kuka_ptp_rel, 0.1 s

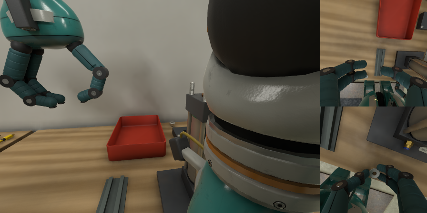R joints 108 43 -110 135 -99 56 -1, 255 -81 35, 0 0 -100, 41 -91 0, 15, tips 0 -17 145, 12 15 147, -12 16 146. L joints 97 56 -74 108 -78 85 -16, 418 104 184, 2 -8 -100, 2 -100 8, 27, tips 0 22 129, 12 -21 131, -12 -21 130. Torso joints 488. Base. Head -9 17. Camera 200 -14 241, 94 -14 -30, -15 -99 0

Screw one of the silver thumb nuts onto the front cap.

R: PTP_REL {A1 1.33, A2 0.60, A3 0.51, A4 0.43, A5 1.63, A6 0.08, A7 -0.03}
R: GRIP(0.7)
L: PTP_REL {A1 0.08, A2 0.07, A3 0.05, A4 0.09, A5 0.02, A6 0.03, A7 0.06}
